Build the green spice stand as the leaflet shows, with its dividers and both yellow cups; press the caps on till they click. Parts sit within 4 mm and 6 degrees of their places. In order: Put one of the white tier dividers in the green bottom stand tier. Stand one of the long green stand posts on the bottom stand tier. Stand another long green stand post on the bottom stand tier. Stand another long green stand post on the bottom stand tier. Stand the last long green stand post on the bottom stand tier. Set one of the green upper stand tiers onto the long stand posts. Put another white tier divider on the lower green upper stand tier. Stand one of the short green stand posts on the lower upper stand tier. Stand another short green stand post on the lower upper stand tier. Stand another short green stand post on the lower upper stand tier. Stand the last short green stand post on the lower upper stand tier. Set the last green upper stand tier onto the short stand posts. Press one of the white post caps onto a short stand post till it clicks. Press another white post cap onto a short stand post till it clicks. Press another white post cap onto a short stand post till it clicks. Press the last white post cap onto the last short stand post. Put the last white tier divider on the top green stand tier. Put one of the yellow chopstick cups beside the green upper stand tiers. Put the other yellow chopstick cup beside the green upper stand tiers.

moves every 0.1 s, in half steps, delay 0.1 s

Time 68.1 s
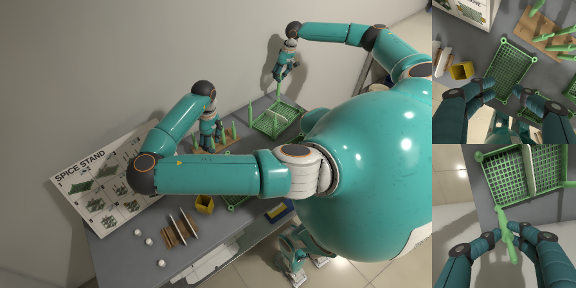C550 R558682504484599502414487450005t500489644i512512646m488511646e633625469 L477667391499600500551501586026t500522645i512479647m488479647e450607322

R506510501t500526485i500476488
R506510501498500500500
R504510502
R500510500
R500510500
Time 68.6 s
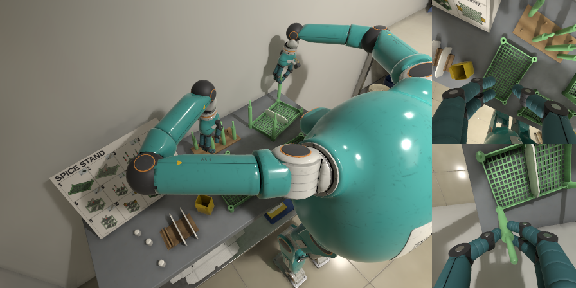C550 R559685504484599501414487450005t500489644i512512646m488511646e634626469 L477667391499600500551501586026t500522645i512479647m488479647e450607322

R500512500
R500512500
R500512500
R500512500
R500512500
